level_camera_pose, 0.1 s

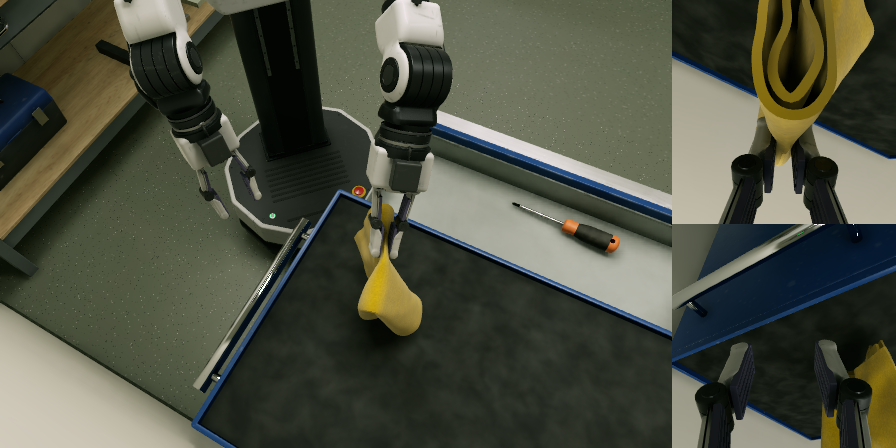R -182 653 406, 22 92 -31, 82 0 57, 42. L 32 623 309, -17 77 -62, 98 21 -1, 10. Camera 1766, -5 88 48, 100 5 0
R454663351522592469582500557042 L508656327483577438598521499010

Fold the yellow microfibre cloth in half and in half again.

L504656322484578440597524506006
